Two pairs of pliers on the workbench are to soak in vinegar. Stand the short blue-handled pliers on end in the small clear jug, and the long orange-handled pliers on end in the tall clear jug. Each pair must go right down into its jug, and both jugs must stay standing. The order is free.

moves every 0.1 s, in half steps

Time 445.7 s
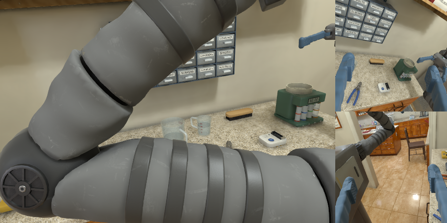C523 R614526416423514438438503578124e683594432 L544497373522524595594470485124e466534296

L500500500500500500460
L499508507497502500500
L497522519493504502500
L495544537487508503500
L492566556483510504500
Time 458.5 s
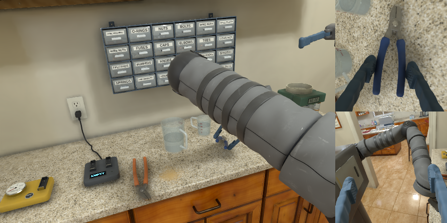C523 R614526416423514438438503578124e683594432 L545619441464584541568554451053e510528368

L482460522486532535500
L485454521486532535500
L485448524486532535500
L487444525486530535500
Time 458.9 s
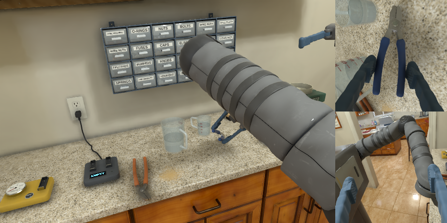C523 R614526416423514438438503578124e683594432 L543612445455579542546561435053e517520370

L488442527487532534500
L488440527489532535500
L491438526489532535500
L493436528488532537500
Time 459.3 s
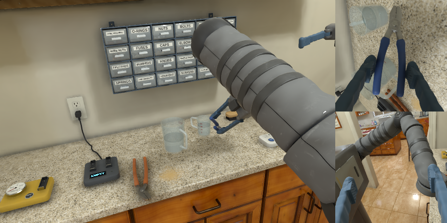C523 R614526416423514438438503578124e683594432 L541603449448572545520562424053e524512369

L494436529486532535500
L493438530486532535500
L493442530487532534500
L494444532487532534500
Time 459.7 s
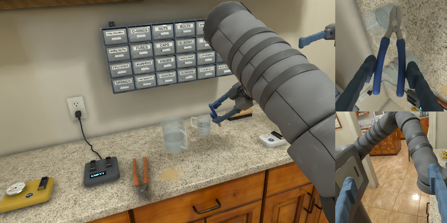C523 R614526416423514438438503578124e683594432 L539592454442565550494557418053e530506368

L496448533487532534500
L497450534486532535500
L499454536486532535500
L499460536486532535500e520488498
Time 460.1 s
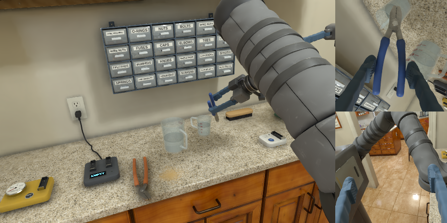C523 R614526416423514438438503578124e683594432 L539584460440557556468547418053e536501367

L498464537487532534500e504500501
L496470539487532534500e500504503
L498474540487532534500e505502504
L498478540486532535500
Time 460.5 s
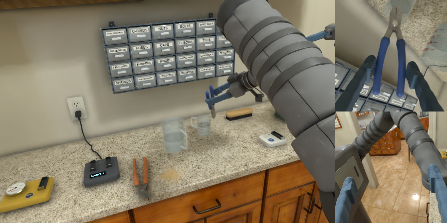C523 R614526416423514438438503578124e683594432 L538579466440550563445532422053e537501368

L500482541486532535500
L497486541486532535500e495512506
L495490543487532534500e486518507
L495494540487530531500e486518507
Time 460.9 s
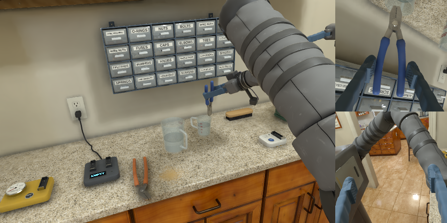C523 R614526416423514438438503578124e683594432 L538577473443544569427512432053e537503369

L496494536490526528500e496512505
L498498527491520524500
L498498522494514516500
L498498512495508509500
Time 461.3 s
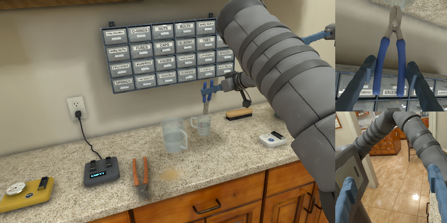C523 R614526416423514438438503578124e683594432 L537576478446540574418498442053e537505370

hold
hold
L500500500
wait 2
L500514500
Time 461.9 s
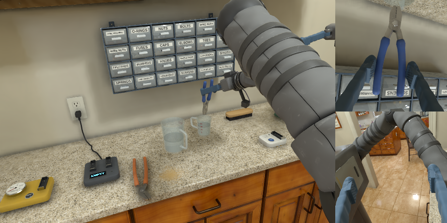C523 R614526416423514438438503578124e683594432 L537576479447540574418496443053e537505370

L499530502
L499554502e496536517
L499570504e484554523
L500582503e483564527
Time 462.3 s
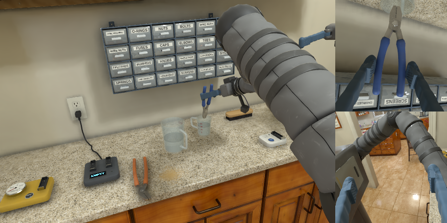C523 R614526416423514438438503578124e683594432 L537583479447540574418496443053e536509372

L499586504
L499580502
L499570502
L499554502
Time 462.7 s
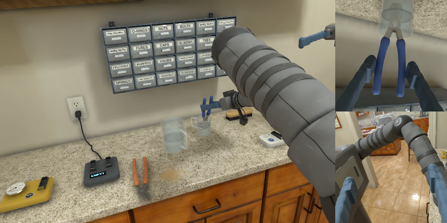C523 R614526416423514438438503578124e683594432 L537597480447540574418496443053e535519376

L499540502500502500540
L500524500500502500540
L501512498500500500540
L500504500500500500540
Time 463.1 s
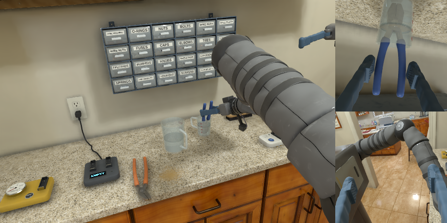C523 R614526416423514438438503578124e683594432 L537602480447540575417496444067e536523377

L500502500500500500540
L500500500500500500531
hold
hold
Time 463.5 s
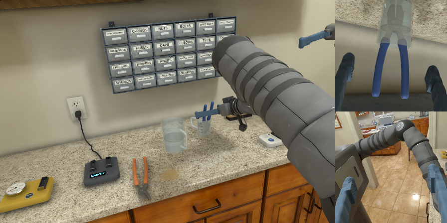C523 R614526416423514438438503578124e683594432 L537602480447540575417496444124e536523377

L500500500
hold
hold
L509492486
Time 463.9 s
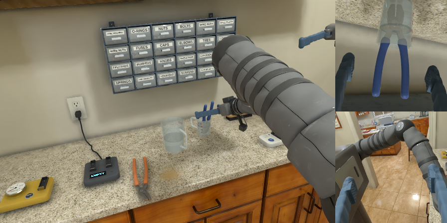C523 R614526416423514438438503578124e683594432 L537602480447540575417496444124e536523377

L521484468
L539470447
L550464430
L550462427502494494500
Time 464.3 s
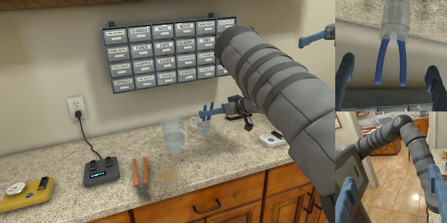C523 R614526416423514438438503578124e683594432 L542598473447540575417496444124e537516375

L543466429505486488500
L523476441508476481500
L507484451510468475500
L487490456511462471500
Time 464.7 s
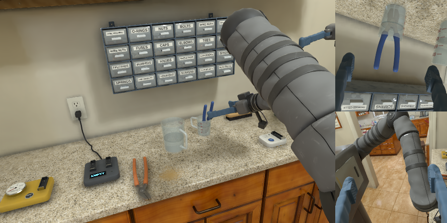C523 R614526416423514438438503578124e683594432 L547594464444541572422504438124e540510373

L477494455511460471500
L467496452513462469500
L460498451513462469500
L454498452513462469500
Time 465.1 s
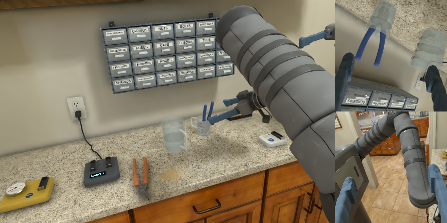C523 R614526416423514438438503578124e683594432 L542593455437548561442523422124e536509371

L450500451513462469500
L446504452511462471500e440504481
L443506453511462471500
L439508454511462471500
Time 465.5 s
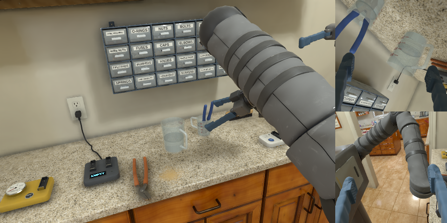C523 R614526416423514438438503578124e683594432 L534593447434555551465537414124e526509368

L438508459513462469500
L435510459513462469500
L433512462513462469500
L433514465511460471500
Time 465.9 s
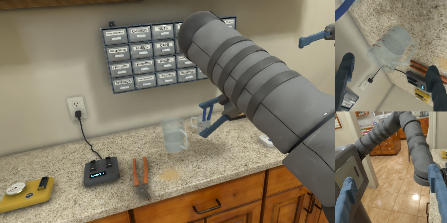C523 R614526416423514438438503578124e683594432 L523594440435564541492548412124e514510363

L432516467511460471463
L431518471511460471500
L431518471511462471500
L431520474514462470500
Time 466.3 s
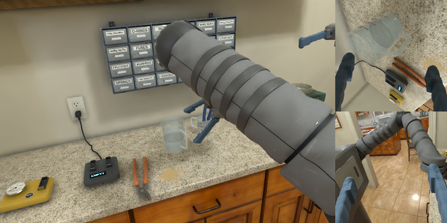C523 R614526416423514438438503578124e683594432 L512597435438572531520552417119e503514358

L431522474513462472500
L430522475513462469500
L430522478511462471500e435544453
L429524480513462469500
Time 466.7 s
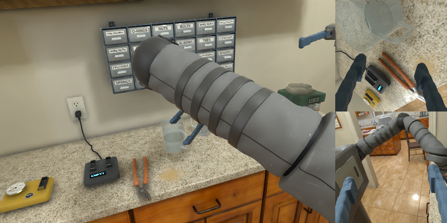C523 R614526416423514438438503578124e683594432 L500601431446580524546552428087e492520350

L430524478511462471500
L429524480514462470500
L430524481513462472500
L430526481513462469500
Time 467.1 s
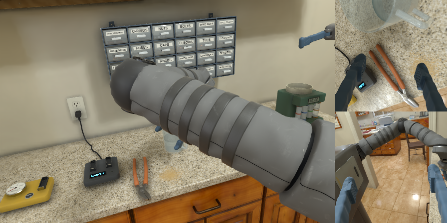C523 R614526416423514438438503578124e683594432 L490604428454587519566548443087e483527342

L432526482511462471500
L433526481513462469500
L433524483514462470500
L436524483514462470500
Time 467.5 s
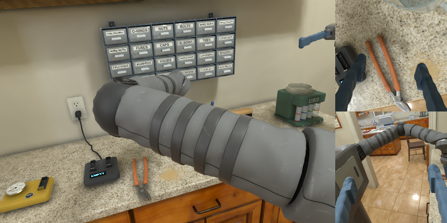C523 R614526416423514438438503578124e683594432 L477609424467593517586536465087e476534334

L438524484513462472500
L442524485513462472500
L443524487513462472500
L451522490514462470500
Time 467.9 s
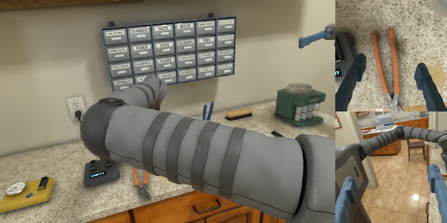C523 R614526416423514438438503578124e683594432 L468613422480596518597523488087e472541328

L458522491514464470500
L468520494512466473500
L478518498510470475500
L487512500508476481500
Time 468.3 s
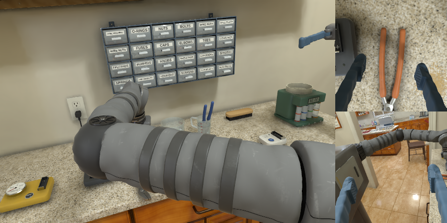C523 R614526416423514438438503578124e683594432 L462616421491597522599507509087e470546323

L494510501506482487500
L497504500504490493500
L500502500
L500500500501498498500
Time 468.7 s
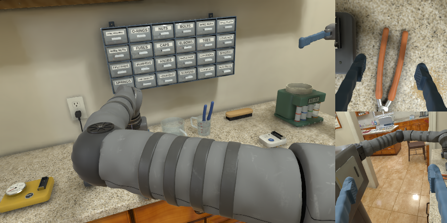C523 R614526416423514438438503578124e683594432 L461617421496597524599500517087e470548322

hold
hold
hold
L500520503
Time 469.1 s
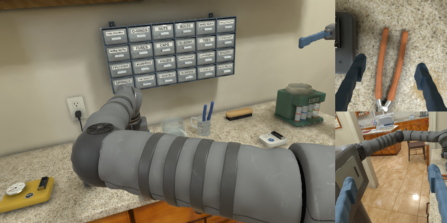C523 R614526416423514438438503578124e683594432 L461617421496597524599500517087e470548322

L501540506
L501560508
L501564511500500500487
L502560510
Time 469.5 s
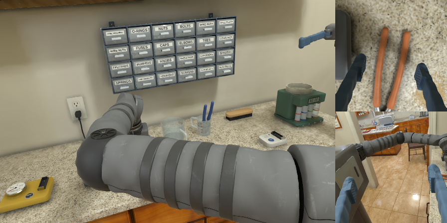C523 R614526416423514438438503578124e683594432 L461625422496597524599500517087e470552324

L501550508
L501532506
hold
hold
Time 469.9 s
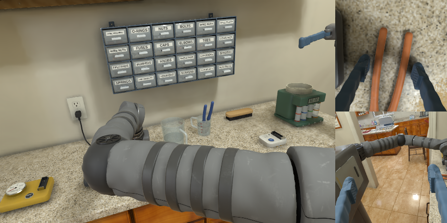C523 R614526416423514438438503578124e683594432 L461632423496597524599500517074e471555325

L500500500500502500460
L500500500500502500460
L501500498500500500460
L500500500500500500490
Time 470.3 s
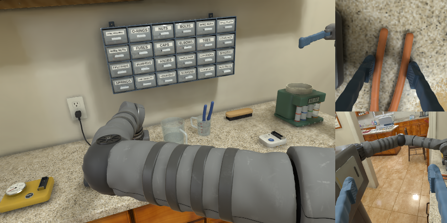C523 R614526416423514438438503578124e683594432 L461632423496597524599500517057e471555325

L500500500500500500490
L500500500500500500490
hold
hold
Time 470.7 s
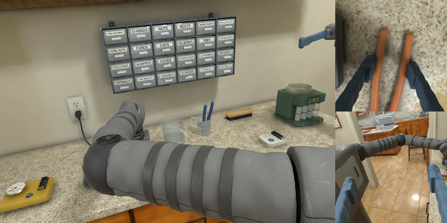C523 R614526416423514438438503578124e683594432 L461632423496597524599500517057e471555325

hold
hold
hold
hold
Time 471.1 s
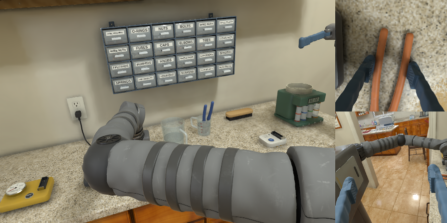C523 R614526416423514438438503578124e683594432 L461632423496597524599500517057e471555325

L503492503506500499500
L508480506514502499500
L514462512525504498500
L520448514532504496500
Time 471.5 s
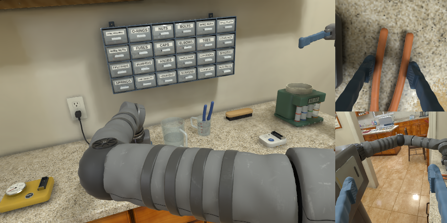C523 R614526416423514438438503578124e683594432 L462630424496595530599499516057e470556322

L524436515539506496500
L527430515544508495500
L527428512548508496500
L525428510549508494500
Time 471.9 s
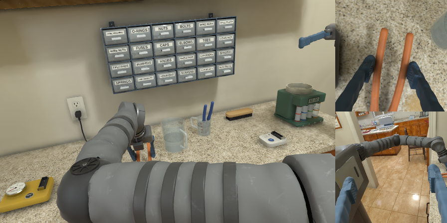C523 R614526416423514438438503578124e683594432 L466619427499585552599494511057e467558309

L526432506548508496500
L526434503548508496500
L525438498548508496500
L525440495548508496500
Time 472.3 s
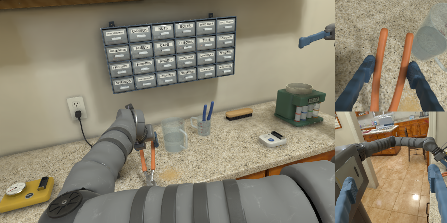C523 R614526416423513438438503578124e683594432 L470608428504568573599489505057e466561296

L525444495549508497500
L528446495549508497500
L529452496549510497500
L533452498548510496500
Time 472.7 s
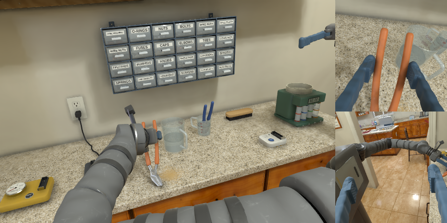C523 R614526416423513438438503578124e683594432 L475599427508545589599487497057e466565285

L537452505548512496500e505516475
L544448516548512496500e502506494
L547428528544512497500e501514511
L548404540538512498500e505536525
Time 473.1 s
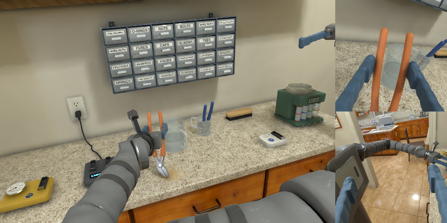C523 R614526416423514438438503578124e683594432 L481591429515519597598487487056e467567283

L548386548528512497500e505536541
L543376554523512498500e501518552
L541376563518512500500e498496568
L541378570514512502500e498486581
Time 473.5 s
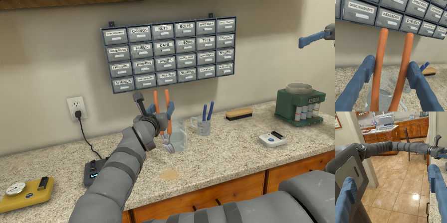C523 R614526416423514438438503578124e683594432 L489572438522504598597489479056e467571291

L540388580513514503500e504492595
L538398589512514505500e513504607
L536422595513512506500e523522616
L532446597515510507500
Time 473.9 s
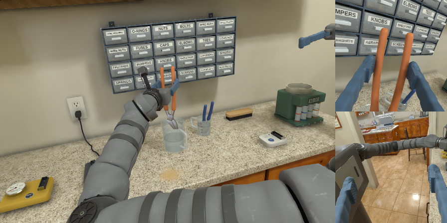C523 R614526416423514438438503578124e683594432 L495555452530498595595493470056e469571308

L523472582513508506500
L514490564512504505500
L508498538507502504500
hold
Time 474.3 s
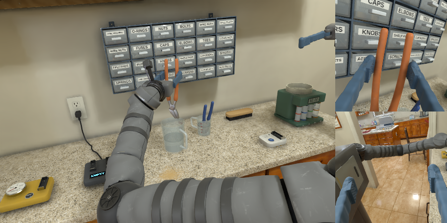C523 R614526416423514438438503578124e683594432 L499551464533493594594498466056e474578322

hold
hold
hold
L500516500
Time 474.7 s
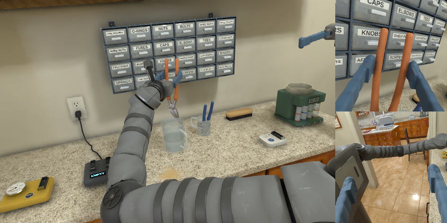C523 R614526416423514438438503578124e683594432 L499551464533493594594499466056e475578322

L502534501
L500560503
L500578503
L500594503
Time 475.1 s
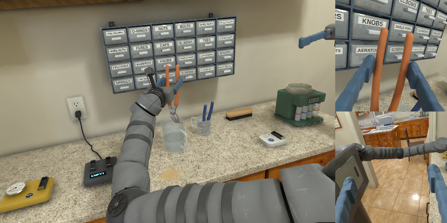C523 R614526416423514438438503578124e683594432 L499559465533493594594499466056e477584322

L502602501
L503600503
L502596501
L500586503
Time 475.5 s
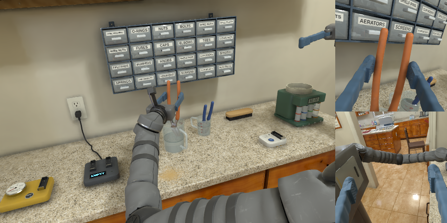C523 R614526416423514438438503578124e683594432 L499576465534493594594499466056e483596322

L500576503
L500560503
L502546501500500500540
L500528500500498500540
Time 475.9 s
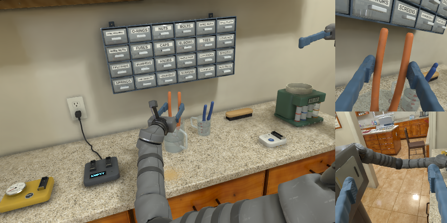C523 R614526416423514438438503578124e683594432 L499587465533493594594499466056e489604322

L500512500500500500540
L500506500500500500540
L500502500500500500540
L501502498500500500527
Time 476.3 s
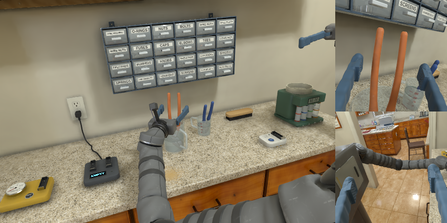C523 R614526416423514438438503578124e683594432 L499589465533492594594499467097e490605322

hold
hold
hold
hold
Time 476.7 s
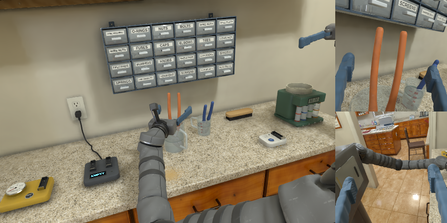C523 R614526416423514438438503578124e683594432 L499589465533492594594499467124e489605322

hold
hold
L494502485
L487502466
